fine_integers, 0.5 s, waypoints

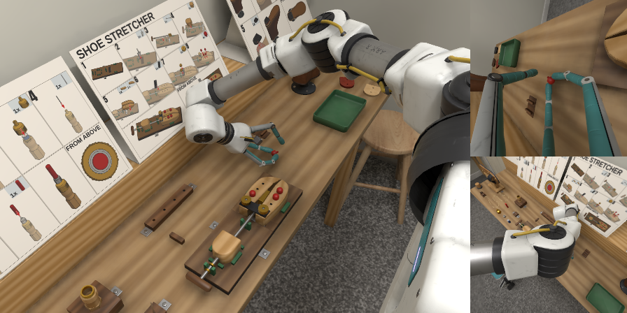R 433 -531 30, -40 -65 -64, 34 55 -77, 29, tips 0 -34 199, 13 7 200, -12 7 200. Base. Camera 105 273 835, 36 -63 -69, -87 -50 0
43334,-53077,2987,-7239,-25557,11930,2902,0,-3359,19947,1279,717,19994,-1243,742,19981,0,0,0

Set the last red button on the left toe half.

43114,-53093,8256,-3927,-26134,8375,1372,0,-3279,19944,302,629,19709,-285,587,19689,7,-13,0
